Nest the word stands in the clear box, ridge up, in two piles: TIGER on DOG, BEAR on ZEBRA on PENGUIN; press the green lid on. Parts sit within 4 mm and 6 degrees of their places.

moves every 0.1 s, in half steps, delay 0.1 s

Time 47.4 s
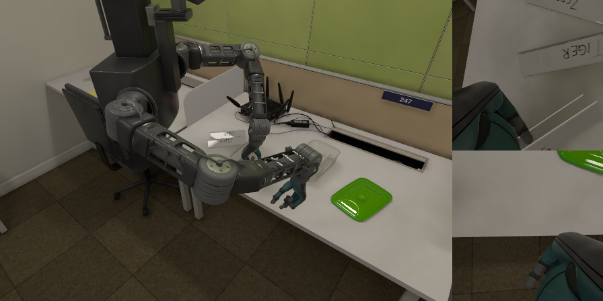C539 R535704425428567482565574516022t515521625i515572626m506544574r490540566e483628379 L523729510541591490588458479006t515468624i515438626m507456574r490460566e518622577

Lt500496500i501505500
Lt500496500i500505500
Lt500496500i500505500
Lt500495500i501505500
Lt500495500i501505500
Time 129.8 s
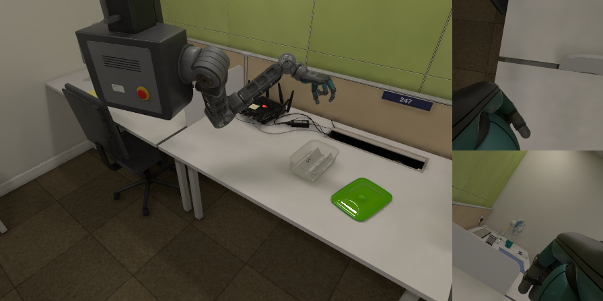C539 R596647513541585468563448442047t511498624i521561625m504561625r491533567e483661515 L454653581574567504567426503022t515479624i515428625m507456574r490460566e352599605

hold
hold
Re509508487
Re521518471
Re529520463
hold
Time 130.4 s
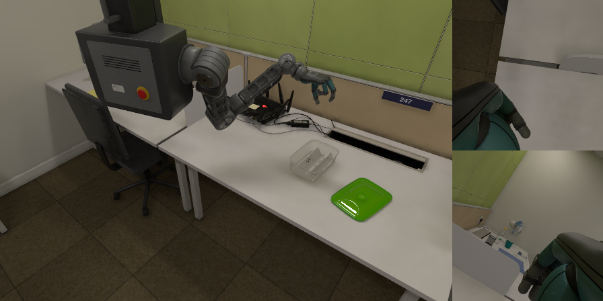C539 R596647513542585468563448443047t511498624i521561625m504561625r491533567e487664511 L454653581574567504567426503022t515479624i515428625m507456574r490460566e352599605

hold
R499502502500500500500
R500500500
hold
hold
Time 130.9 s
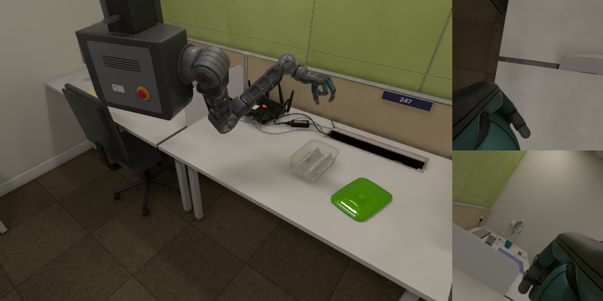C539 R596647513542585468563448443047t511498624i521561625m504561625r491533567e487664509 L454653581574567504567426503022t515479624i515428625m507456574r490460566e352599605

hold
B500500497
B501500492
B502500486
B503499480
B504499474
